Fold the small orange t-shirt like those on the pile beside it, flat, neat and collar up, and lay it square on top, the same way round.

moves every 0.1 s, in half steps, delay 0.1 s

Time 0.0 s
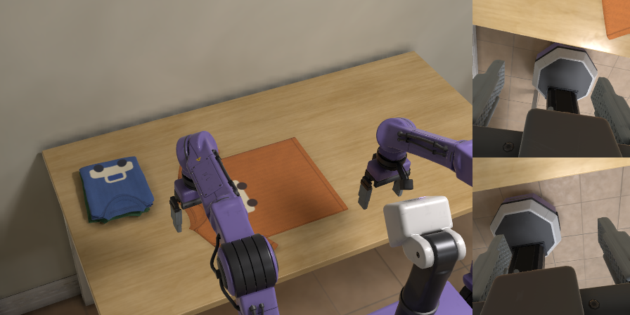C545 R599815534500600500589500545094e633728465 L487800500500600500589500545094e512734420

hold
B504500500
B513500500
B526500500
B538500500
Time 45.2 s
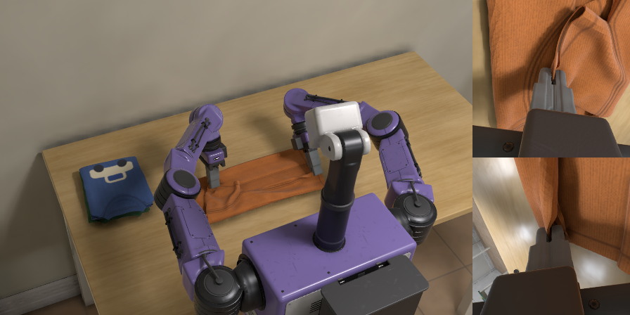C545 R570863600532571438468570564003e606795575 L493862585512597477543474413003e474794515

hold
hold
hold
R500496500 L499492498501500502500
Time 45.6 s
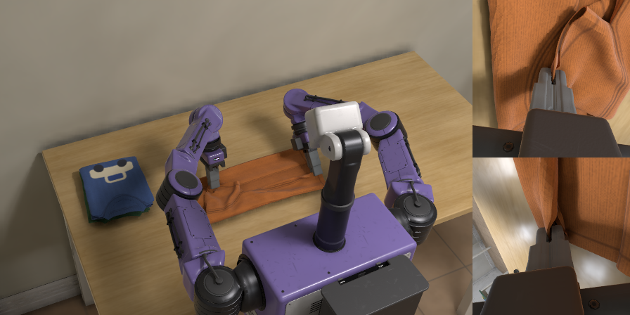C545 R570863600532571437468570564003e606796575 L493863585512597477543474413003e475795516

R500494500504500502500 L500484497
R500490497508500504500e526492501 L501476494504500502500
R500486497511500505500e534492500 L504472492504500502500
R502486496512500506500 L506468488504500502500
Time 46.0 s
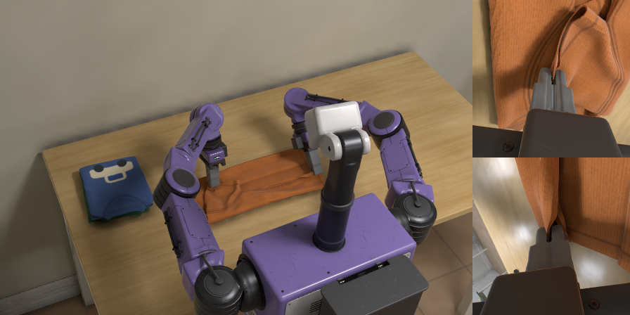C545 R570862600531573439467568566003e607795575 L493860585511597479543476413003e473793515

R502486496513500508500 L508464484505500504500
R502486496517500510500 L509462481507500503500
R502484496520500511500 L511458477508500504500e465460476
R503482493524500513500 L515454472510500503500e463460472
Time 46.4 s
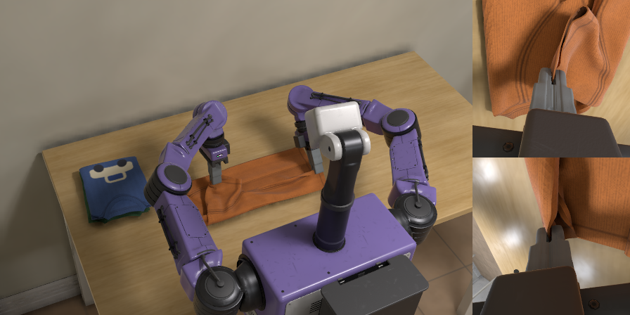C545 R571859599527580446464560571003e615793575 L495854582508598482544480412003e469786513

R504484492528500515500 L517448466510500503500e462456468
R505484489532500517500 L521444458511500505500e463448462
R506484488536500519500 L526440450511500505500e467442460
R507486485539500521500 L530446442512500506500e470444458
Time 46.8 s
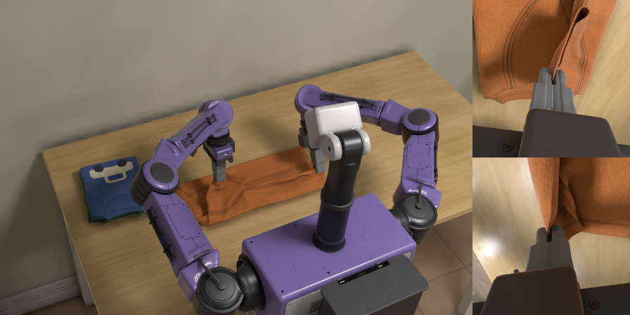C545 R571857598520590461460544580003e626791573 L498845576506599489544488411003e462779507

R507488483542500521500 L534458437512500506500e472450456
R508494480542500521500 L537474435513500508500e475458459
R509498479542500521500 L539486433513500508500e481462462
R511500477542500521500 L541494434513500508500e486466466
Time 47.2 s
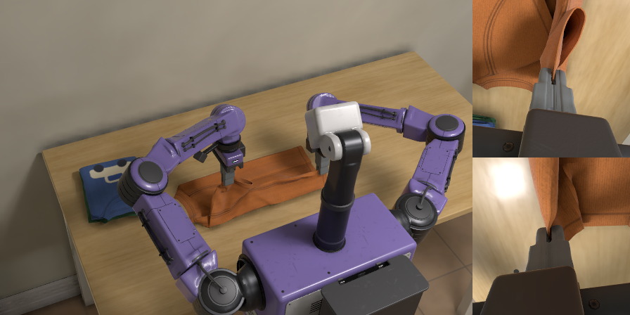C545 R573855595508599485456517588003e641791568 L504838565501600497545497411003e457769499

R513502476542500521500 L543498433512500506500e491466470
R513502476538500519500 L542498435512500506500e494468475
R511504477536500519500 L540500439512500506500e499470478
R509506481532500517500 L535506446512500506500e503476483
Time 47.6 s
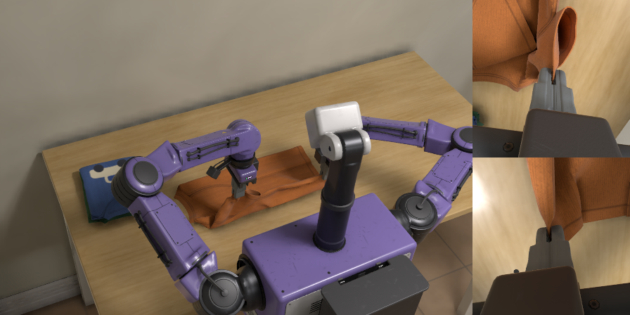C545 R575855591496599510455489589003e655793560 L511838554497600505545506411003e455763494

R507510483528500515500 L534512451512500506500e506480488
R508512484524500513500 L530520456511500505500
R507512485523500511500 L528524460511500505500
R507514485520500511500 L526530464510500503500
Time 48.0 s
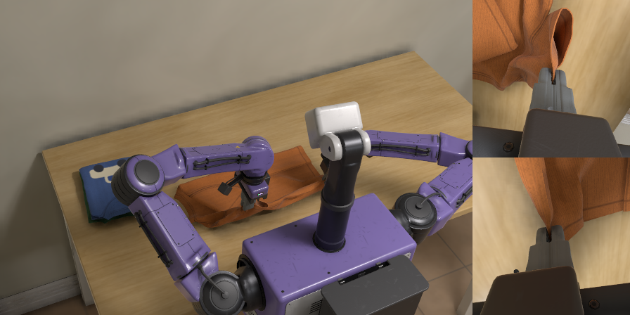C545 R576857588487596526457471586003e663796552 L517840545494599512545514412003e456760492

R505514487519500509500 L524530468508500504500
R505514489515500507500 L520530473507500503500
R504512492512500506500 L517526478505500504500
L511518485
